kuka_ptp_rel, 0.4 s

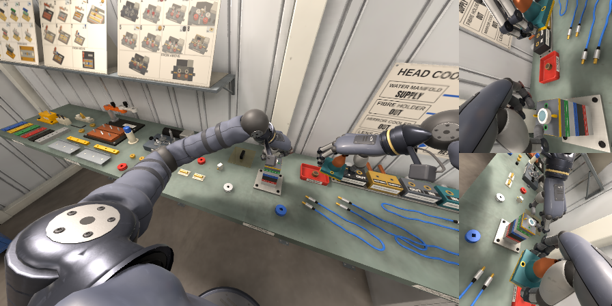R joints 84 35 -69 93 -82 67 146, 560 -46 196, 19 5 -98, 6 100 6, 52, tips 14 13 124, 24 80 125, 6 80 126, -10 43 56, -22 42 51. L joints 58 38 -47 114 49 -83 6, 559 133 142, 24 19 -95, -70 72 -4, 19, tips 17 -23 107, 17 -69 108, 6 -44 63, -10 -43 56, -22 -41 51. Torso joints 638. Base. Head 33 42. Camera 121 46 536, 62 41 -67, 55 -84 0

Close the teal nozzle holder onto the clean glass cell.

R: PTP_REL {A1 2.20, A2 -15.28, A3 -1.89, A4 -13.74, A5 3.21, A6 4.63, A7 -3.64}
R: GRIP(36.5)
L: PTP_REL {A1 -3.39, A2 12.57, A3 7.90, A4 9.76, A5 12.28, A6 1.24, A7 -5.42}
L: GRIP(24.4)
L: SET_thumb({thumb_x 0.0, thumb_y -0.9, thumb_z 0.1})
L: SET_middle({middle_x 0.0, middle_y 0.4, middle_z 7.1})
L: SET_ring({ring_x 0.1, ring_y 0.3, ring_z 6.2})
L: SET_little({little_x 0.9, little_y 1.2, little_z 4.2})
